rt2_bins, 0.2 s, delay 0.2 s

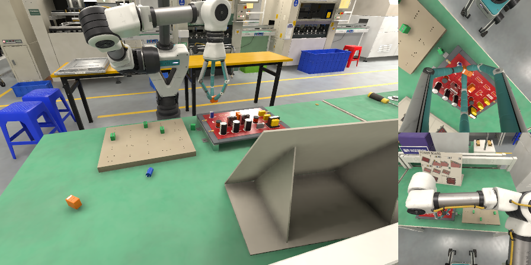R 523 106 98, 0 0 -100, -21 98 0, 12, tips 0 -11 197, 12 6 198, -12 5 198. Base. Camera 1229 -176 398, -81 26 -53, 30 95 0

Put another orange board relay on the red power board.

0 139 150 127 128 129 184 255 128 128 128 128 128 128 128 128 128 128 128 128
